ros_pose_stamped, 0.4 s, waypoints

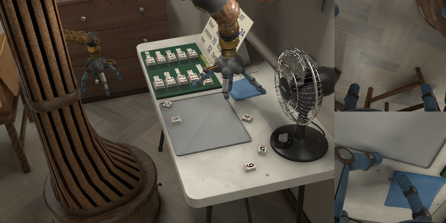R 555 -354 815, 0 0 -100, 68 74 0, 43, tips 0 -31 179, 146 0 157, 0 31 179, -146 0 158. L 198 419 568, 0 0 -100, 0 -100 0, 195, tips 0 110 179, 110 0 179, 0 -110 179, -110 0 179. Base. Camera -242 -1572 1774, 31 75 -58, 90 -44 -8
right_pose: {position: {x: 0.5550, y: -0.3542, z: 0.8150}, orientation: {x: -0.363, y: -0.932, z: -0.001, w: 0.001}}
right_gripper: {position: 0.0430}
right_thumb: {thumb_x: 0.0000, thumb_y: -0.0312, thumb_z: 0.1786}
right_index: {index_x: 0.1462, index_y: 0.0001, index_z: 0.1573}
right_middle: {middle_x: 0.0003, middle_y: 0.0314, middle_z: 0.1790}
right_ring: {ring_x: -0.1458, ring_y: -0.0001, ring_z: 0.1578}
left_pose: {position: {x: 0.1985, y: 0.4188, z: 0.5678}, orientation: {x: -1.000, y: 0.000, z: 0.001, w: 0.001}}
left_gripper: {position: 0.1954}
left_thumb: {thumb_x: 0.0000, thumb_y: 0.1098, thumb_z: 0.1788}
left_index: {index_x: 0.1098, index_y: 0.0000, index_z: 0.1788}
left_middle: {middle_x: 0.0000, middle_y: -0.1098, middle_z: 0.1788}
left_ring: {ring_x: -0.1098, ring_y: 0.0000, ring_z: 0.1788}
base: {forward: 0.0000, left: 0.0000, turn_left: 0.000}

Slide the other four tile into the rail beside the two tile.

right_pose: {position: {x: 0.5606, y: -0.4029, z: 0.8094}, orientation: {x: -0.158, y: -0.987, z: 0.000, w: 0.001}}
right_gripper: {position: 0.0433}
right_thumb: {thumb_x: 0.0000, thumb_y: -0.0314, thumb_z: 0.1786}
right_index: {index_x: 0.1462, index_y: 0.0001, index_z: 0.1574}
right_middle: {middle_x: 0.0003, middle_y: 0.0315, middle_z: 0.1791}
right_ring: {ring_x: -0.1458, ring_y: -0.0001, ring_z: 0.1579}
left_pose: {position: {x: 0.1984, y: 0.4187, z: 0.5674}, orientation: {x: -1.000, y: 0.000, z: 0.001, w: 0.001}}
base: {forward: 0.0000, left: 0.0001, turn_left: 0.000}
